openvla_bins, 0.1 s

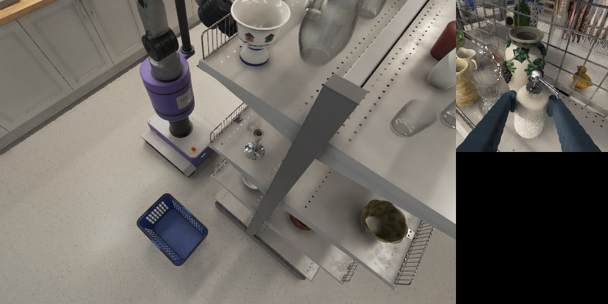R 257 -300 976, 73 40 55, -13 88 -46, 77. Camera 1849, 2 -47 -88

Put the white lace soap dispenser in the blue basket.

116 122 116 127 128 124 91
